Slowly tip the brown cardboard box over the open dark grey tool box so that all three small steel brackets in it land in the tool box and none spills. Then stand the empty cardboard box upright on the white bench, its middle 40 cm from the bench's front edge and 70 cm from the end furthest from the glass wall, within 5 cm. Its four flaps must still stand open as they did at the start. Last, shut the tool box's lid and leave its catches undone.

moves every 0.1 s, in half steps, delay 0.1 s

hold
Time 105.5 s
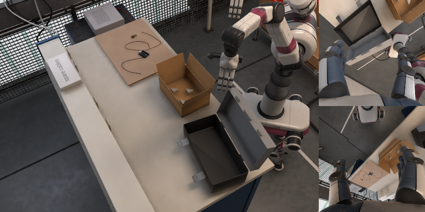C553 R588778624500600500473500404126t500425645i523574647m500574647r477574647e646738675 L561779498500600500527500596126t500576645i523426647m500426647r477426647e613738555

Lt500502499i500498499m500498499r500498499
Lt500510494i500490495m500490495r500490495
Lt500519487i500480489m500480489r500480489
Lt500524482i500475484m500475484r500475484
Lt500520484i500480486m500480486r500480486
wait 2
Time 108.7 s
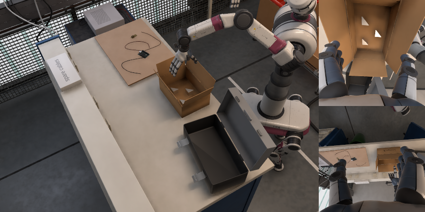C553 R584802677473595484549500413126t500425645i523574647m500574647r477574647e664760732 L514849582501600500587499549126t500582641i523420643m500420643r477420643e590769586

R500500500500500500500
L500500500
R500500500 L501500499
L500504500
L500522500
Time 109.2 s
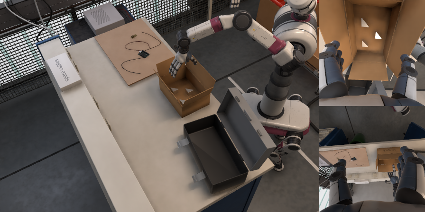C553 R584801677473595485549500413126t500425645i523574647m500574647r477574647e664760731 L513852583501600500587499549126t500582641i523420643m500420643r477420643e589770586

L499548501
L497576500
L497596500
L499606501
L499606501e477560508
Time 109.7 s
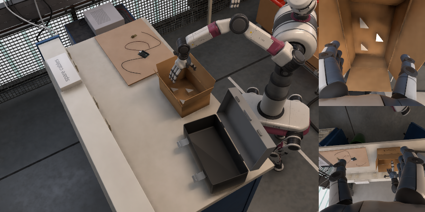C553 R584801677473595485549500413126t500425645i523574647m500574647r477574647e664760731 L513867583501600500587499549126t500582641i523420643m500420643r477420643e585777586

L499602501
L499596501
L499582501
L500562500t500504497i500496497m500496497r500496497
L500534500500500503500t500513491i500487491m500487491r500487491
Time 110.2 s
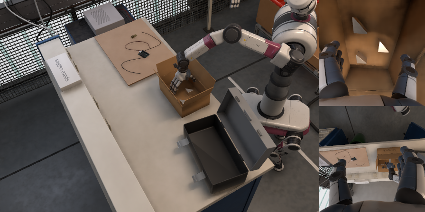C553 R584801677473595485549500413126t500425645i523574647m500574647r477574647e664760731 L513893583501600500587499549126t500582641i523420643m500420643r477420643e579792586

Lt500521484i500478486m500478486r500478486
hold
Li500489492m500489492r500489492
Lt500513489i500491492m500491492r500491492
Lt500515487i500490491m500490491r500490491
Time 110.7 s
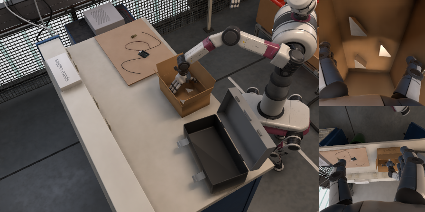C553 R584801677473595485549500413126t500425645i523574647m500574647r477574647e664760731 L513898583500600500587499549126t500591634i523405635m500405635r477405635e579795586

Lt500517485i500489490m500489490r500488490
Lt500518483i500488489m500488489r500487489
Lt500520481i500487488m500486488r500486488
Lt500522480i500486488m500486488r500485487
Lt500525478i500485487m500485487r500484486
Lt500526476i500484487m500484486r500484485
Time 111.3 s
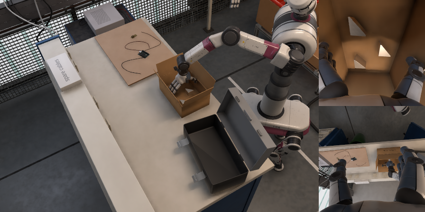C553 R584801677473595485549500413126t500425645i523574647m500574647r477574647e664760731 L513898583501600500587499549126t500590632i523404633m500404633r477404634e578795586

Lt500528473i500483485m500483484r500483483
Lt500530469i500482482m500483482r500482481
Lt500532467i500482481m500482481r500484483
Lt500533464i500481480m500481480r500482481
Lt500535463i500481479m500481478r500482480
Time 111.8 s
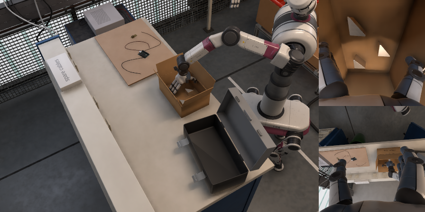C553 R584801677473595485549500413126t500425645i523574647m500574647r477574647e664760731 L513898583501600501587499549126t500589633i523403634m500403634r477403634e578795586

Lt500535462i500481480m500480477r500482479
Lt500535462i500482480m500479476r500481478
L499488499t500536461i500481478m500479474r500480476
L497474497t500535462i500479476m500478473r500481478
L496454493t500535462i500479476m500479473r500483479
L493438484501500501500t500535462i500479475m500480474r500484480
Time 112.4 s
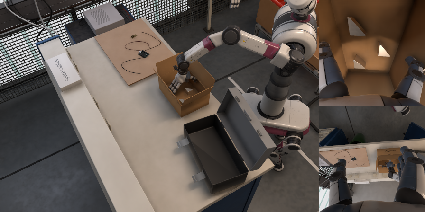C553 R584801677473595485549500413126t500425645i523574647m500574647r477574647e664760731 L512894582500600500587500549126t500589632i523403634m500403634r477403634e579793586

L488426470511500506500t500535461i500480476m500481475r500486481
L484420460520498512500t500535462i500482478m500482477r500486482
L484426454527496516500t500535462i500483479m500483478r500486482
L485434453529496516500t500535462i500484480m500484478r500486482e506434422
L485442453529496516500t500535462i500485481m500483478r500486482e507444418
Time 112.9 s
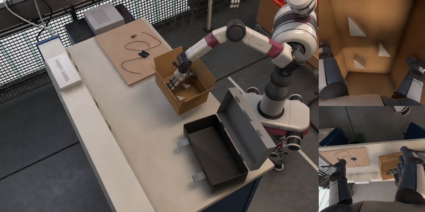C553 R584801677473595485549500413126t500425645i523574647m500574647r477574647e664760731 L509876574490598516587500550126t500590632i523404635m500404635r477404635e581777576

L484444452529494519500t500534462i500486481m500483477r500486481e510450413
L486446447526492522500t500534462i500485480m500483477r500485481
L487444443525490523500t500534463i500483479m500482477r500485481
L487440438521488524500t500534463i500483479m500482477r500482479
L484440432515486524500t500534463i500483479m500482477r500482479
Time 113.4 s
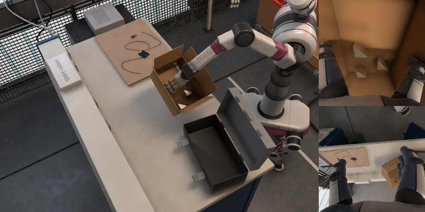C553 R584801677473595484549500413126t500425645i523574647m500574647r477574647e664761731 L504861560470588538583504556126t500591631i523405636m500405636r477405636e584764552

L485438426508482523500t500534463i500483479m500482477r500482479
L486438422500480520500t500534463i500483479m500482477r500482479
L486440419493478518500t500534463i500483479m500482477r500482479
L486444419487476515500t500534463i500483479m500482477r500482479
L488448418483476514500t500534463i500483479m500482477r500482479e525470515
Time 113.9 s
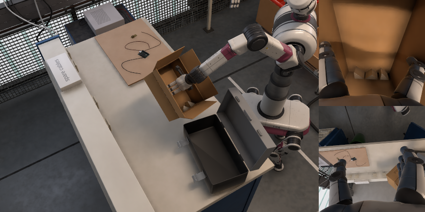C553 R584801677473595485549500413126t500425645i523574647m500574647r477574647e664761731 L500845539447578532569519570126t500591631i523405636m500405636r477405636e594755534

L490454421477476511500t500534463i500483479m500482477r500482479e519474529
L493462429472478508500t500534463i500483479m500482477r500482479e512480541
L494468433469480505500t500534463i500483479m500482477r500482479e503488552
L496474438469482502500t500534463i500483479m500482477r500482479
L497480442467484501500t500534463i500483479m500482477r500482479
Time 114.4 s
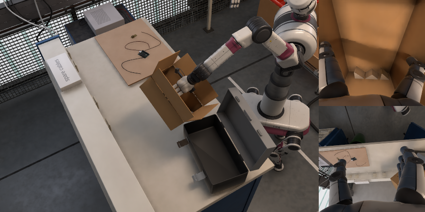C553 R584801677473595485549500413126t500425645i523574647m500574647r477574647e664760731 L497835519437577503552540575126t500591631i523405636m500405636r477405636e598749540

L500484445465486501500t500534463i500483479m500482477r500482479
L501488449463486499500t500534463i500483479m500482477r500482479
L502492451463488499500t500534463i500483479m500482477r500482479
L502496451463490499500t500534463i500483479m500482477r500482479
L505502451465490501500t500534463i500483479m500482477r500482479
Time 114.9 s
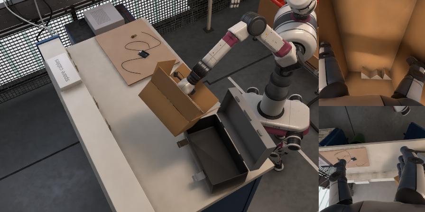C553 R584801677473595485549500413126t500425645i523574647m500574647r477574647e664760731 L497832503438573472544562565126t500591631i523405636m500405636r477405636e595751554

L507506452466492502500t500534463i500483479m500482477r500482479
L509510452465494504500t500534463i500483479m500482477r500482479
L511514451463494505500t500534463i500483479m500482477r500482479
L514522451464496509500t500534463i500483479m500482477r500482479
L515530452466498511500t500534463i500483479m500482477r500482479
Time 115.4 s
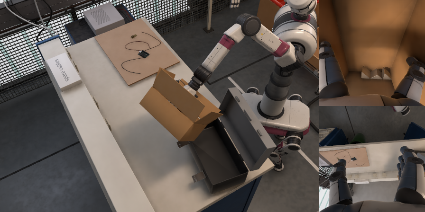C553 R584801677473595485549500413126t500425645i523574647m500574647r477574647e664760731 L499834490437557447537581544126t500591631i523405636m500405636r477405636e590757560

L516530456471498511500t500534463i500483479m500482477r500482479
L515528466479498512500t500534463i500483479m500482477r500482479
L510522479486498511500t500534463i500483479m500482477r500482479
L507516487491500505500t500533463i500483479m500482477r500482479
Lt500533463i500483479m500482477r500482479
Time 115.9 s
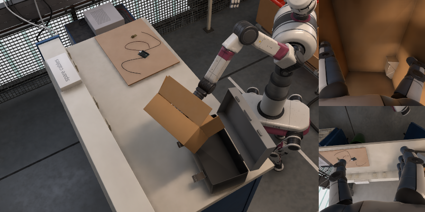C553 R584801677473595485549500413126t500425645i523574647m500574647r477574647e664760731 L503841480433539436528592527126t500591631i523405636m500405636r477405636e587760550

L503500497499500501500t500533463i500483479m500482477r500482479
L501498501t500533463i500483479m500482477r500482479
Lt500533463i500483479m500482477r500482479
Lt500533464i500483479m500482477r500482479
Lt500533464i500483479m500482477r500482479
Lt500533463i500483479m500482477r500482479
